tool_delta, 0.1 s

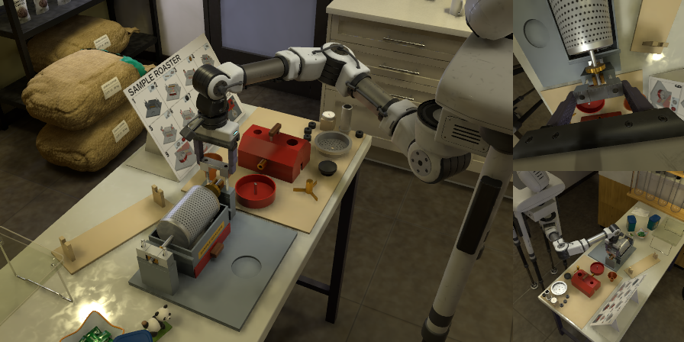R -100 770 1008, 0 100 0, -90 0 44, 80. Base. Camera 947, 0 62 79, 100 0 0

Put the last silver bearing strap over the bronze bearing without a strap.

R500499506500500500490 B500500500
